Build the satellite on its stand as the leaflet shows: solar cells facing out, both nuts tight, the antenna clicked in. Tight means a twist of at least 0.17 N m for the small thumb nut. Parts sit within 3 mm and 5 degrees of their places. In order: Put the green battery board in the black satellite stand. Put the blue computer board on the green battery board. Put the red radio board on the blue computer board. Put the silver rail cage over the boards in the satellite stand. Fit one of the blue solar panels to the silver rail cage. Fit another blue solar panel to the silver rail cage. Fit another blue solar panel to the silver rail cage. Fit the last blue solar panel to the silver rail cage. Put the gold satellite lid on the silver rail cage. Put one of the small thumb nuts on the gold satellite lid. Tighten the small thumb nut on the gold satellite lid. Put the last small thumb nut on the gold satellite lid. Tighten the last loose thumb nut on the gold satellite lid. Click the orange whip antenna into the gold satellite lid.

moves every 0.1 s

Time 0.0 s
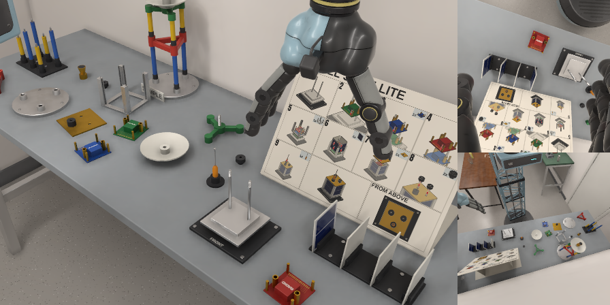C536 R533601400500600500410500544152t500408676i530590678m500590678r470590678e481430382

hold
B505500504
B516500511
B527500519
B528500520
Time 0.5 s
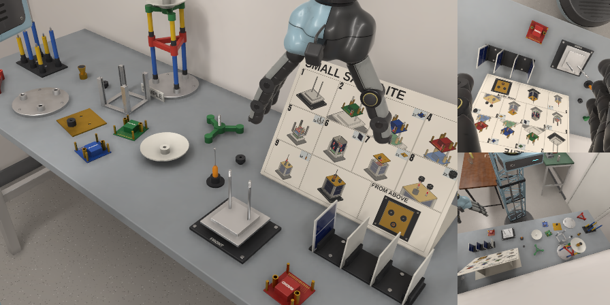C536 R535601412500600500409500541152t500408676i530590678m500590678r470590678e483430389

B517500513
hold
hold
hold
hold
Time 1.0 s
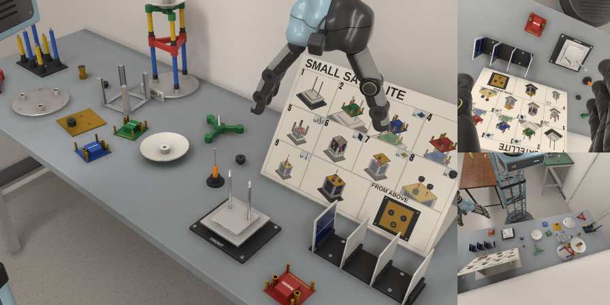C536 R536601417500600500408500540152t500408676i530590678m500590678r470590678e485430395

hold
hold
hold
hold
hold
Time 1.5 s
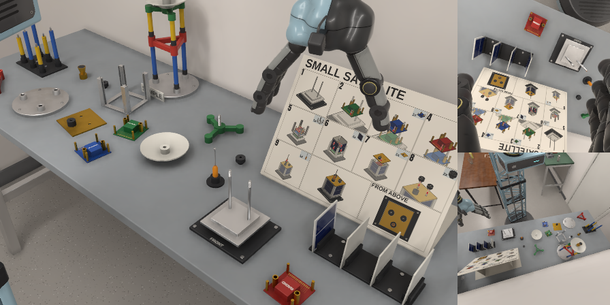C536 R536601417500600500408500540152t500408676i530590678m500590678r470590678e485430395

Ri500504498r500504498
Ri500515493r500515493
Ri500522489r500522489
Ri500523487r500523487
Ri500518488r500518488
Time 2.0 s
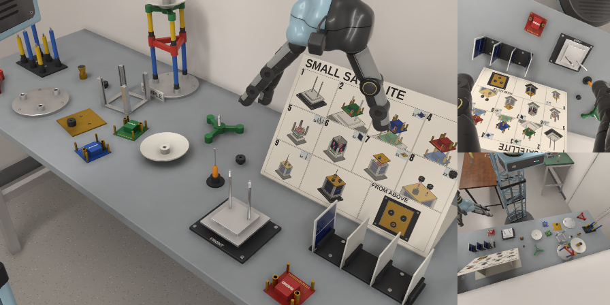C536 R536601417500600500408500540152t500407676i530613667m500590678r470613667e485430395

Ri500511491r500511491
Ri500508493r500508493
Ri500505496r500505496
R500499500t500501500i500506494m500499500r500506494
R497489503500501500500t500505500m500496500
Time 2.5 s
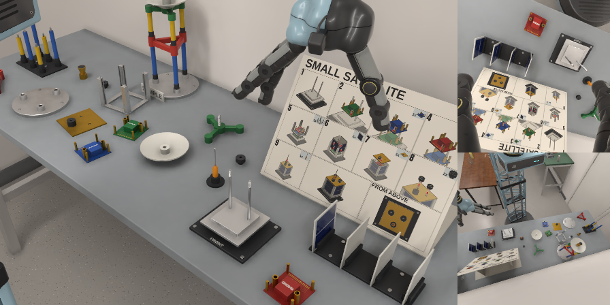C536 R536601417500600500408500540152t500408676i530622659m500590678r470622659e485430395

R494478507500503500500t500508500i500503497m500492500r500503497
R484485519500507500500t500510500m500490500
R473503533501512501500t500511500m500490500
R469518541501515501500t500510499m500490499
R469523541500515501500t500508499m500490499
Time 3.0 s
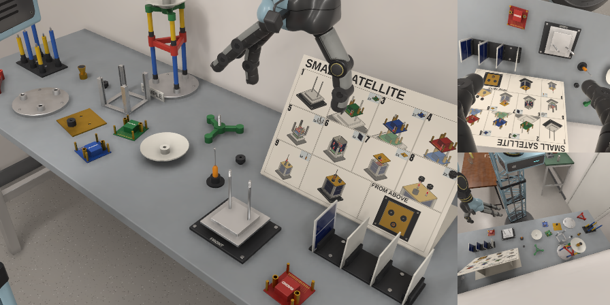C536 R525600430499600501417499556128t500423676i530625656m500574678r470625657e480426405

R468524539500514501500t500506499m500490499
R467524540501514501500t500506500m500490500
R467525540501514501500t500507500m500489500
R468525539500514501500t500508500m500488500
R467525539500514501500t500509500m500488500
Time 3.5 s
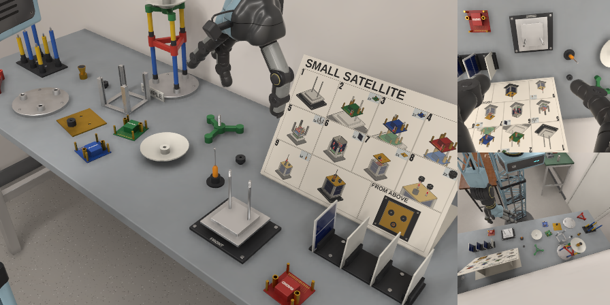C536 R507613451498600502435497576103t500432676i530625657m500558678r470625657e482432428

R467524539501515501500t500509500m500488500
R468525538501515501500t500508500m500488500
R469526538501514501500t500508500m500488500
R468526539500514501500t500509500m500488500
R467525540500514501500t500510500m500488500
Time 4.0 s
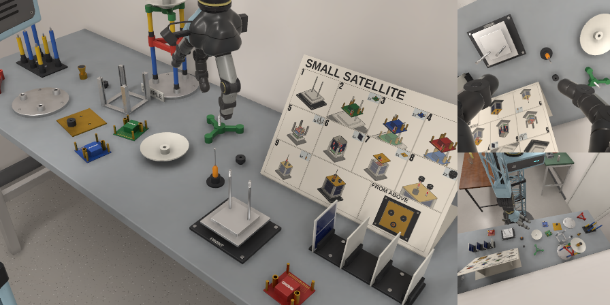C536 R490627471497600503458496591075t500443676i530625657m500541678r470625657e481442452

R467524540501514501500t500510500m500495500
R468524540501514501500t500510500m500495500
R469525539501514502500t500510500
R468525539501514502500t500511500
R467525539500514501500t500512500
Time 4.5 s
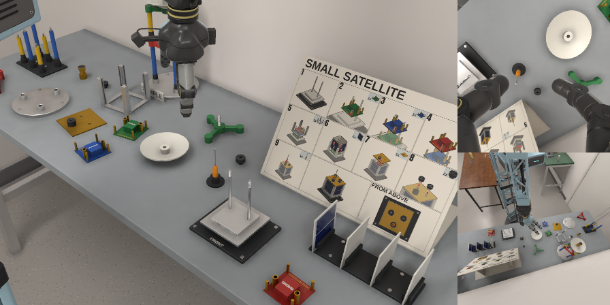C536 R473640491495600504484495599055t500457676i530625657m500534678r470625657e475454473

R466525540500514501500t500504499i500498502m500492499r500498502
R467526541501515501500t500501500i500500501m500500501r500500501
R469525540501515501500t500502500m500501500
R469525538501514501500t500503500
R467524539500514502500
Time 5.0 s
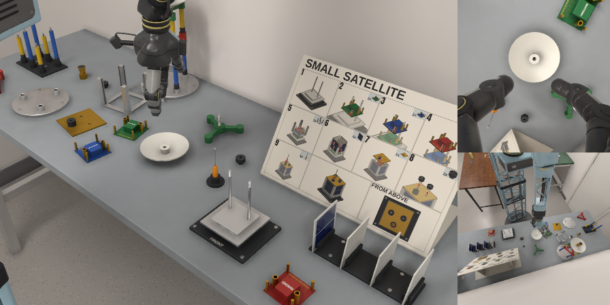C536 R456653512494600505511495599049t500462676i530624658m500534678r470624658e464468493

R467524539500514502500
R468524538501514501500i500501499r500501499
R468525537501514501500t500501500
R468524538500514502500
R471529535500513502500i500502498r500502498
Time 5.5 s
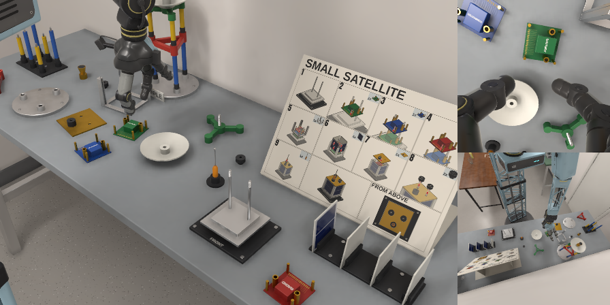C536 R439666532493600506536497593048t500463676i530623659m500534678r470623659e448482508

R476535529501511501500
R485536518501507500500
R494530509501503500500
R498519502501501500500
hold
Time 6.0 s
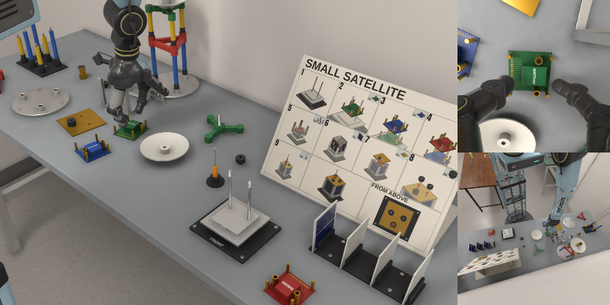C536 R433681539493599507545497589048t500463676i530623659m500534678r470623659e442498515

hold
hold
hold
R498509503i500502498r500502498
R496517504t500503499i500501499m500495499r500501499
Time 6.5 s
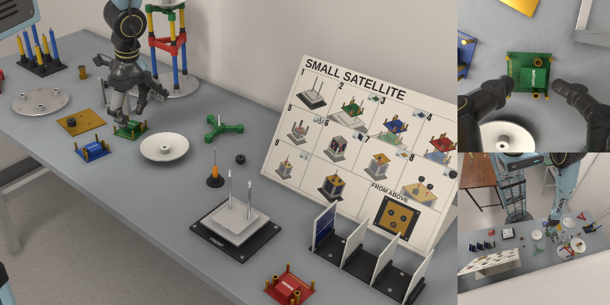C536 R433683539492599507545497589048t500463676i530622659m500534678r470622659e442499515

R496519503t500501500i500502498m500499500r500502498
R499514502500500500500t500503500i500502498m500497500r500502498
R500507500t500506499i500499500m500492498r500499500
R500502500t500500501i500503497m500499500r500503497
Ri500505496m500502501r500505496
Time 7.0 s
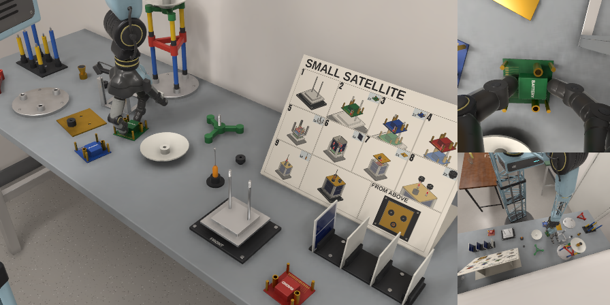C536 R432688540492599507545497589038t500467675i530619662m500529677r470619662e442505516

Rt500500501i500506495m500501502r500506495
Rt500505500m500497501
Rm500495500
Rt500506500m500494500
Rt500501500m500498500
Rt500507498i500498501m500488496r500498501
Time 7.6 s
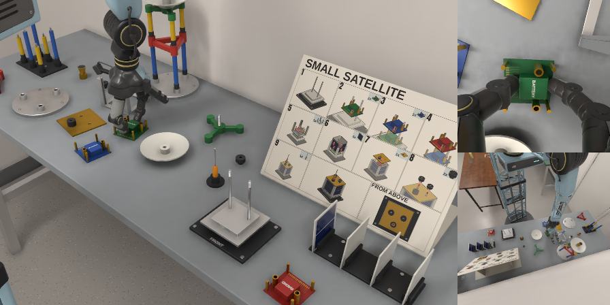C536 R432688540492599507545497589035t500469676i530624657m500528679r470624657e442505516

Rt500514495i500495504m500477491r500495504
Rt500520493i500492507m500470488r500492507
Ri500492506r500492506
R500499500i500492506r500492506
R500497500t500519493i500492506r500492506
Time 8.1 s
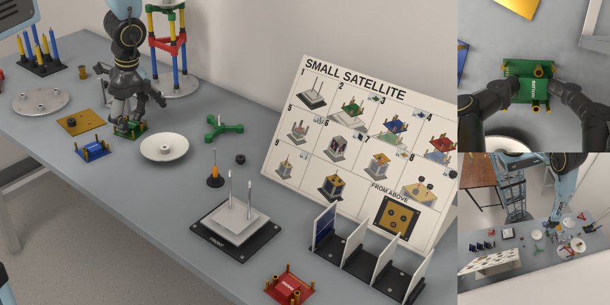C536 R432688540492599507545497589032t500471676i530614666m500526678r470614666e442505516

R500494500i500492505r500492505
R500491500i500492505r500492505
R500488500i500492505r500492505
R499486501i500492505r500492505
R499491500
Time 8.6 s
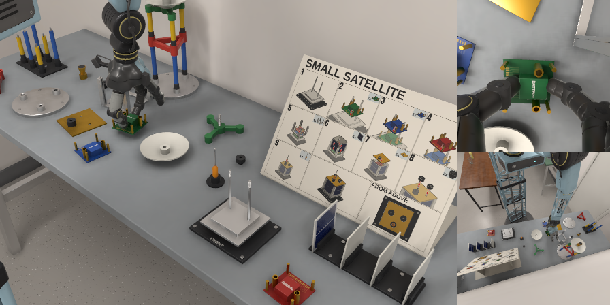C536 R432683540492599507544497589032t500471675i530602673m500526678r470602673e441500516

hold
hold
hold
R500499500
hold
R501497500
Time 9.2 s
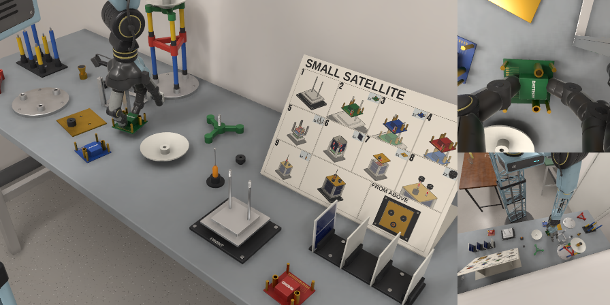C536 R432683540492599507545497589032t500471675i530599675m500526678r470599675e441500516

R502485498
R505472493500501500500
R512467482
R521470469500502500500
R529476460500503500500
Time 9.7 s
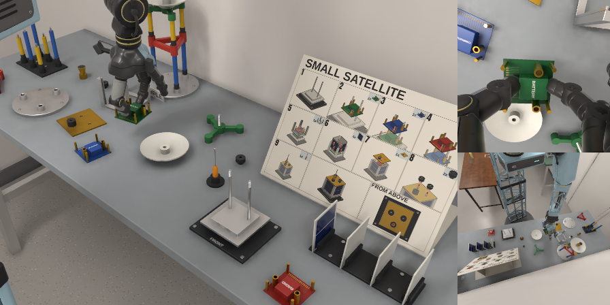C536 R438669531493599508547496588032t500471675i530599675m500526678r470599675e448487510

R533481456499503501500
R533485455499503501500
R533486457499503500500
R534486456500504500500
R535485456500504500500
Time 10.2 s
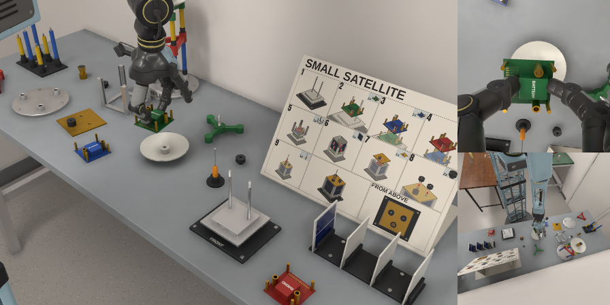C536 R456661508494599508552496585032t500471675i530599675m500526678r470599675e472479492

R534486455499503500500
R533485456499503500500
R532485456500503501500
R533486455500504501500
R534486455500504500500
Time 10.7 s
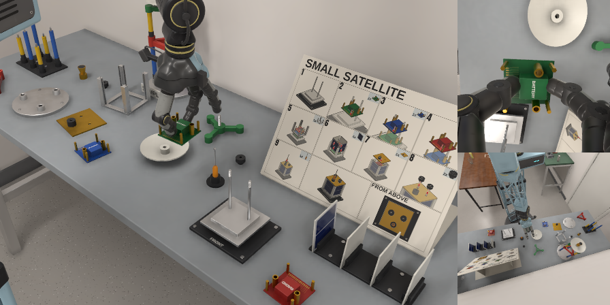C536 R474654485494599509557497582032t500471675i530599675m500526678r470599675e490471469

R532486455499503500500
R532485456499503500500
R532485456500503500500
R533485457500504500500
R533486456500504500500
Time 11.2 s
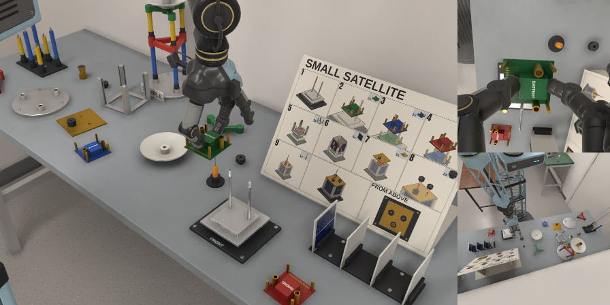C536 R491646463494599509562497579032t500471675i530599675m500526678r470599675e500463445

R532487457499503500500
R531491458499503500500
R524506467
R516519478500502500500
R508520490
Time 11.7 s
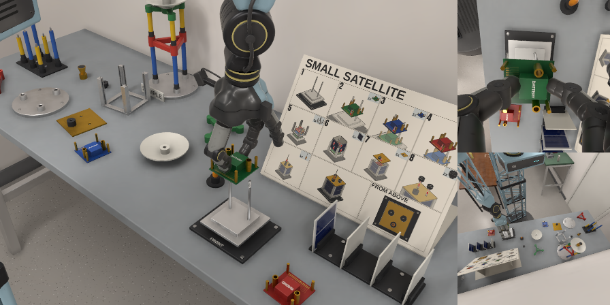C536 R504648446494599509565497576032t500471675i530599675m500526678r470599675e506463427

R503512497
hold
R499501500
hold
hold
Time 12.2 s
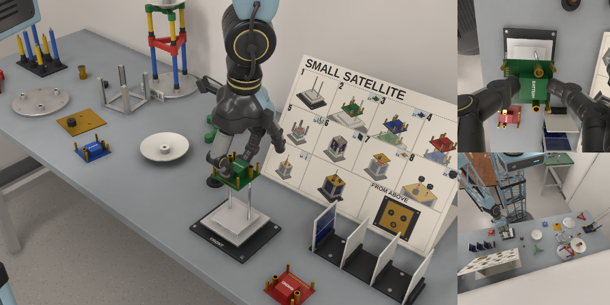C536 R504651446495599509565497576032t500471675i530599675m500526678r470599675e508467427

hold
R499503501500500499500
R499507502499500499500
R499510502
R500509502
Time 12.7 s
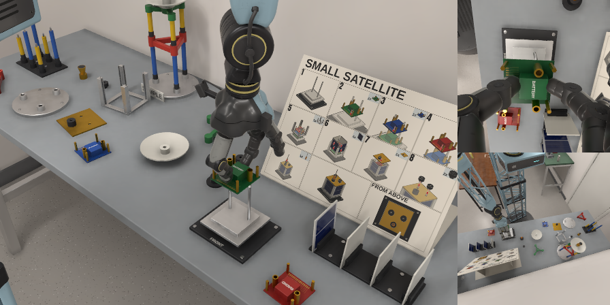C536 R504654446495600508565497576032t500471675i530599675m500526678r470599675e509469429

R500505500
R500501500
hold
hold
hold
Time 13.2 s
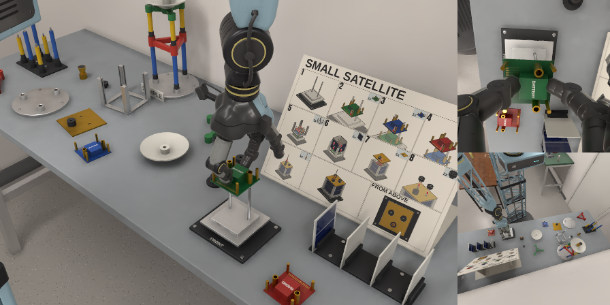C536 R504654446496600508565497576032t500471675i530599675m500526678r470599675e509470429

R500510500
R500521500
R500528500
R500529499500499499500e512530496
R500529499e512531494
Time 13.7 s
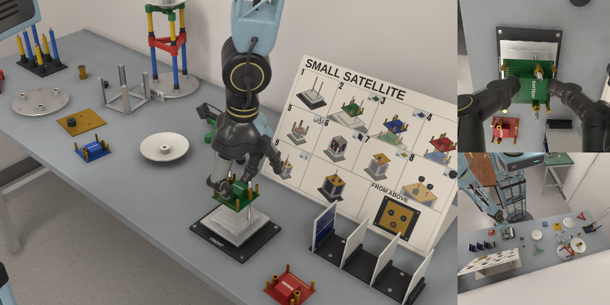C536 R504667446496600508564497576032t500471675i530599675m500526678r470599675e514481429

R500528500e510530497
R500527500e508528499
R499525500e506526501
R500517500
R500509500
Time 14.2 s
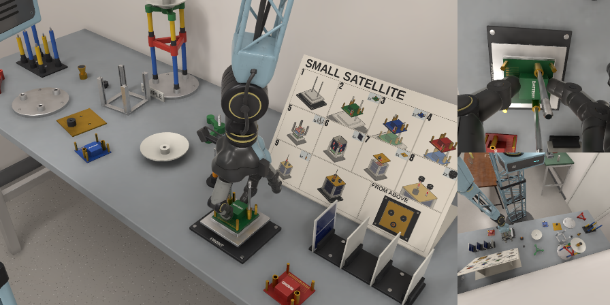C536 R504679446496600508564497576032t500471675i530599675m500526678r470599675e517495429

R500504500
hold
R500501500
hold
Rt500514496m500478493
Rt500505499m500492498
Rt500499500m500500501
Rm500501500
Rt500499500
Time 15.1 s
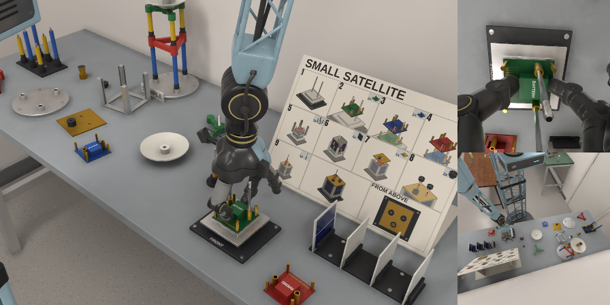C536 R504679446496600508564497576035t500470675i530599675m500528678r470599675e517495429

Rt500499500m500500499
Rt500497500m500502499
Rt500493500i500508495m500506499r500508495
Rt500492501i500514491m500507500r500514491
Rt500491501i500519487m500504501r500519487
Rt500492501i500515489r500515489
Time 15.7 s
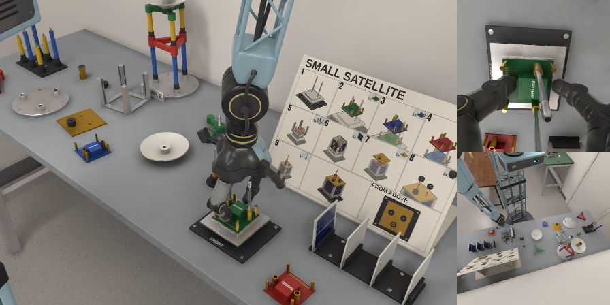C536 R504679446496600508564497576047t500465675i530614665m500535678r470614665e517495430

R499499499t500493501i500512491r500512490
R499496499t500494501i500508494r500508494
R499488500t500498501i500505496r500505496
R500478500t500503500
R500463500t500504500i500501499
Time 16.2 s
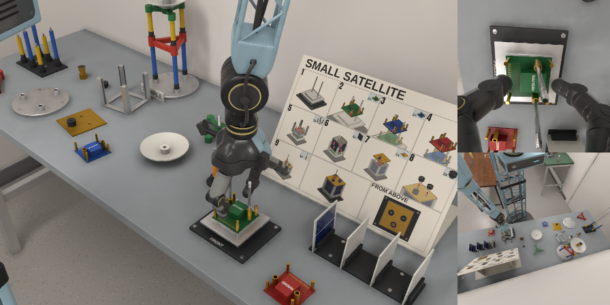C536 R504672446496600508564496576050t500460676i530624658m500534678r470624657e516490429

R500451500t500504500
R500444500r500501499
R497444502500501501500
R485455511499508501500i500502498
R472471522498515501500
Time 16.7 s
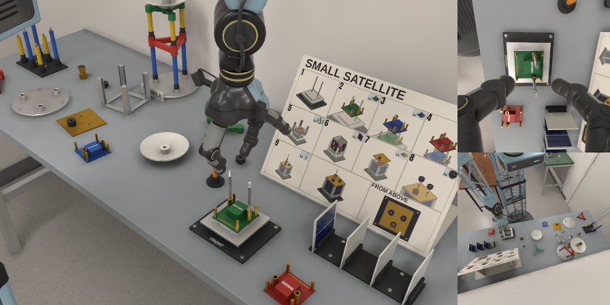C536 R500647449497600508570497571047t500463676i530623659m500534678r470625657e506464430

R460491530498520502500
R456506534498523501500
R454514533497524501500
R454515534497524501500e498522533
R454514535498524501500e501524526
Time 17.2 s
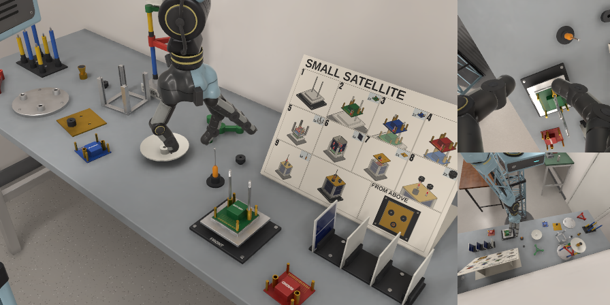C536 R477650466498600504593500536047t500463676i530623659m500534678r470625657e501467447

R454513533499524500500
R455514533499524500500
R454515534498524500500
R454515535498524500500
R454514534499524500500e499537523
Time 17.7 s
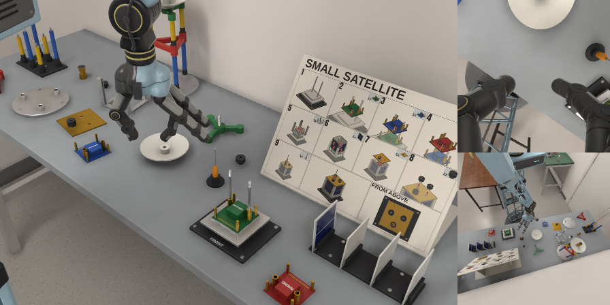C536 R453658483500600501600500492047t500463676i530623659m500534678r470625657e500482462

R455513533499524499500e499538522
R454513533499524499500e496540524
R453513535499524499500
R453514535500524499500
R455513534500524499500
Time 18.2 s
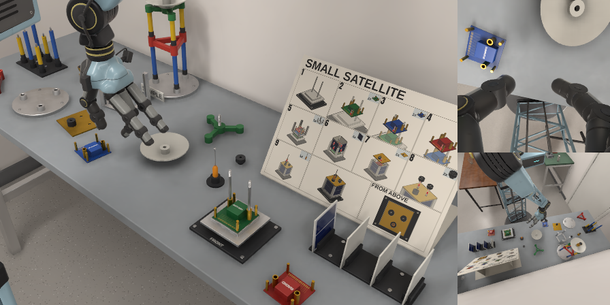C536 R429665500502600499586498449047t500463676i530623659m500534678r470625657e496502476

R456514533500523499500e483540527
R459521532500521499500e483543525
R464528527500518499500
R478530516500512499500
R490527507500505500500
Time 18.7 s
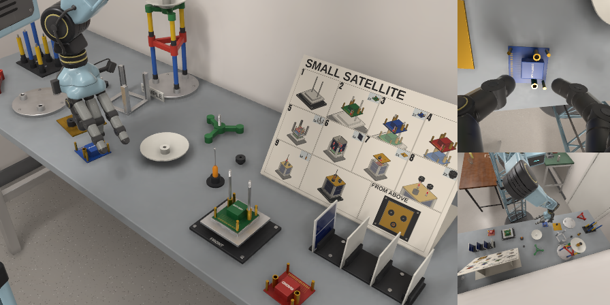C536 R412677513503600496566495425047t500463676i530623659m500534678r470625657e486523489

R498517501501501500500
R500506500
hold
hold
hold
R503510501t500502500i500502498m500499500
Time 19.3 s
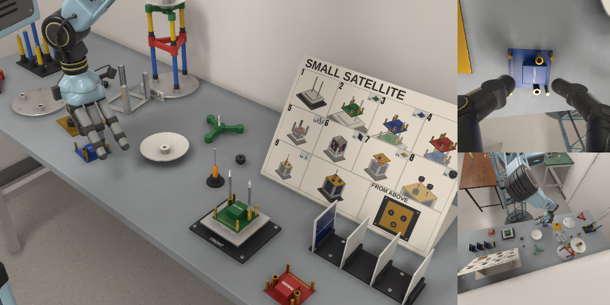C536 R412680513503600497566496425047t500463676i530623659m500534678r470625657e485527490

R504519501t500504499i500501499m500495499r500498502e501516498
R503520501t500502500i500502498m500499500r500500501
R501515500i500504497
R500508500m500501500
Ri500503497
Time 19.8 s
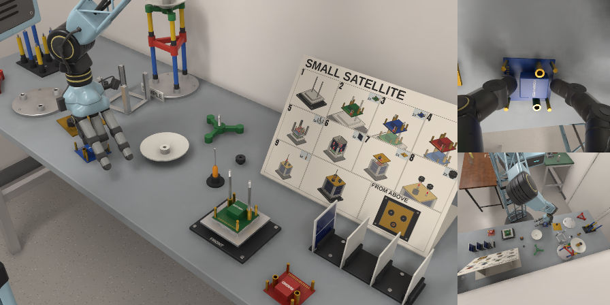C536 R413688514503600497566496425043t500466676i530624658m500532678r470624658e485534490

Rt500499500i500501499r500501499
Rt500502500m500498500
Rt500505500m500495500
hold
Rt500505500m500495500
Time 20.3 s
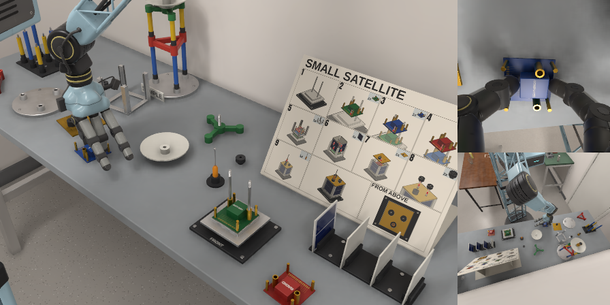C536 R413688514503600497566496425036t500469676i530625657m500529678r470623658e485534490

Rt500505500m500501500
Rt500503499i500499501m500495498r500501499
Rt500510497i500494505m500484495r500498501
Rt500516494i500493506m500472490r500495505
Rt500518494i500493506m500470489r500492507
R500499500t500519494i500492506r500492506
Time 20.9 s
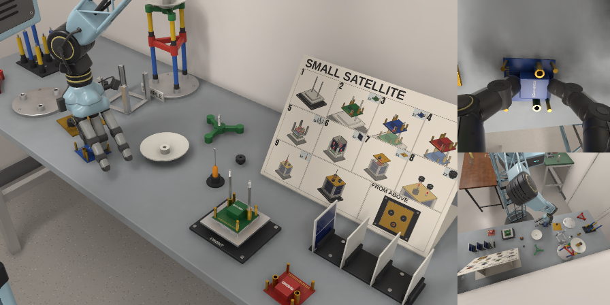C536 R413688514503600497566496425032t500472675i530618663m500527677r470616664e485534490

R500497500i500492506m500471489r500492506
R500495500i500492506r500493505
R500492500i500492505r500494504
R500488500i500492505r500497502
R500486500i500492505r500497501
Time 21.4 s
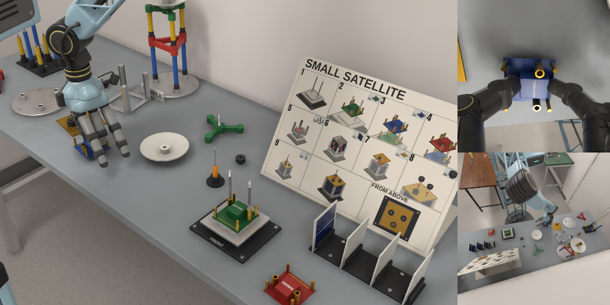C536 R413684514503600497566496425032t500472676i530606671m500527677r470608670e485531489

R500491500i500492504r500497501
hold
Rt500518493i500496502r500494503
Ri500495502r500493504
hold
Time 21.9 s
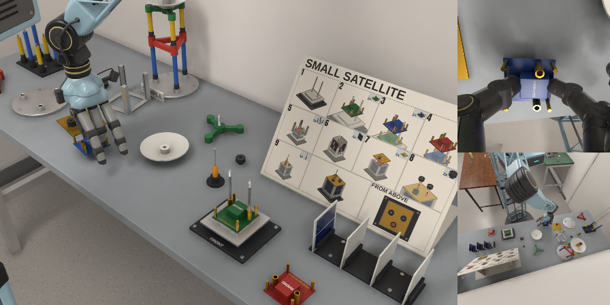C536 R413683514503600497566496425032t500472675i530597675m500527677r470600674e485529489

Rr500495502
R500497499
R502486498500499500500
R505473495500497500500r500498501e508477493
R516468488500491501500
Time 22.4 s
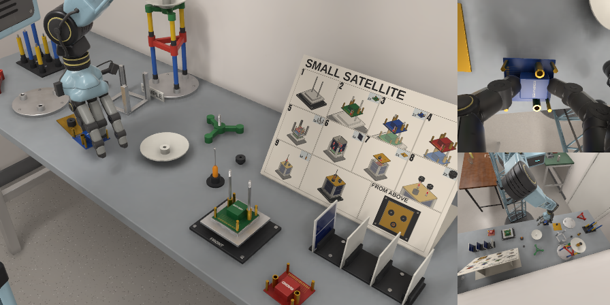C536 R414675512503600497569496427032t500472675i530595676m500527677r470596676e487524488

R528469479500485501500
R537476472500481501500
R541481469500478500500e517461475
R543485468499477500500e516462474
R543486467499477501500
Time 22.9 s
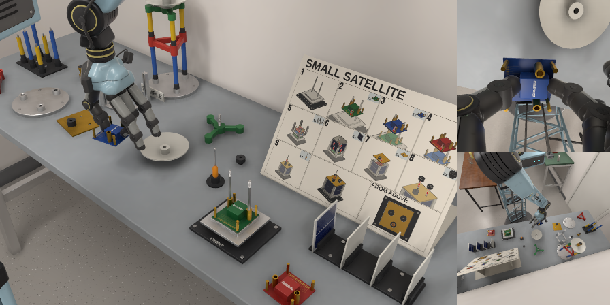C536 R435664498503600499590497458032t500472675i530595676m500527677r470594676e496504476

R543486467500477501500
R542486467500477500500
R543486468499478500500e504464478
R542486468499478500500e502463479
R542486468500478500500e500465479
